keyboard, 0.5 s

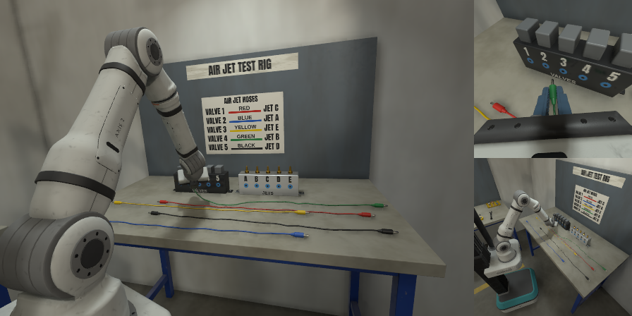R -203 307 937, -19 62 76, 97 0 23, 13. Base. Camera 370, -1 21 98, 100 6 0

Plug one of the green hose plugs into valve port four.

> d29 f7 s2 k2 e23 x13
